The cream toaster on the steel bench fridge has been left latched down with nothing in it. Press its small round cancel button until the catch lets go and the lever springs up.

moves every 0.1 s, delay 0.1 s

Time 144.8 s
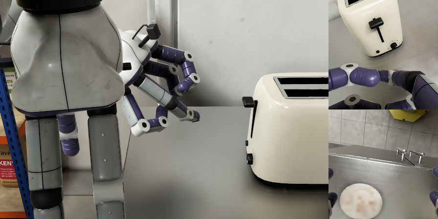C528 R474581348500600500484500599202t529383735i529616735m471616735r471384735e402545267 L511602435574566492468526409000t501500734i529483673m471483673r471518673e427528557

hold
hold
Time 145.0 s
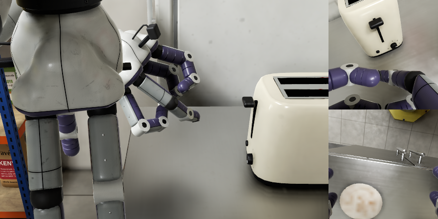C528 R474581348500600500484500599202t529383735i529616735m471616735r471384735e402545267 L511602435574566492468526409000t501500734i529483673m471483673r471518673e427528557

done
